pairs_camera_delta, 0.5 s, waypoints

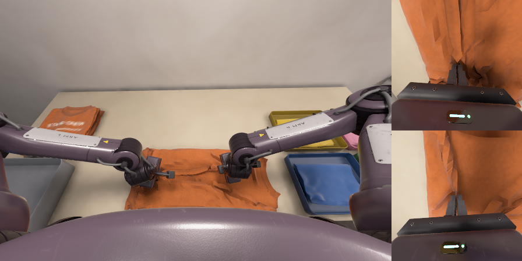R 133 168 638, 1 26 97, 21 94 -25, 4. L -172 182 631, 0 26 97, -20 95 -25, 2. Base. Head 0 55. Camera 656, -1 -57 -82

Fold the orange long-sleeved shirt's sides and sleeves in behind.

R: position x=+1 y=+5 z=+0 grip=-2 | L: position x=+0 y=+4 z=-1 grip=+1 | base forward=-1 left=+0 turn_left=+0.0
